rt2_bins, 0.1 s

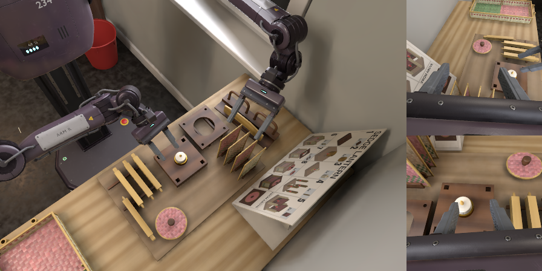R 466 128 101, 75 11 -65, 14 -99 0, 50. L 599 295 266, 22 -82 -53, -97 -20 -11, 80. Base. Camera 786 -74 943, -31 34 -89, 64 76 7

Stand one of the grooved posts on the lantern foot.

0 120 113 127 127 133 122 197 122 122 132 124 121 117 146 128 128 128
